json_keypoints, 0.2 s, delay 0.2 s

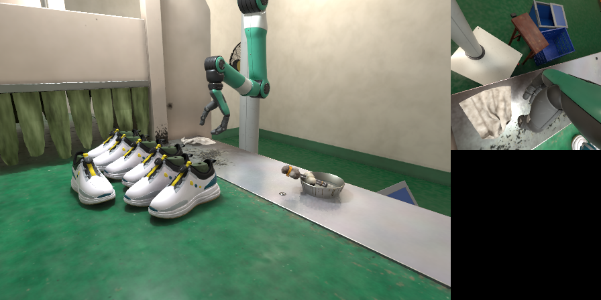R 301 -181 95, 1 -57 -82, 10 82 -57, 44, tips 21 26 153, 30 90 154, 5 90 154. Camera 1501 1 353, -95 -8 -29, -9 100 0
{"arm": {"points": [300.0, -112.0, 193.1, 297.6, -206.9, 113.1, 304.0, -154.6, 76.5], "thumb": [21.1, 25.8, 153.0], "index": [29.9, 90.5, 154.4], "middle": [5.3, 90.3, 154.0]}}

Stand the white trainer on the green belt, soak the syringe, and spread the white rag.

{"arm": {"points": [222.3, -149.4, 182.0, 227.6, -246.9, 105.1, 223.5, -195.4, 66.6], "thumb": [21.2, 25.6, 153.0], "middle": [5.3, 90.4, 154.0]}}
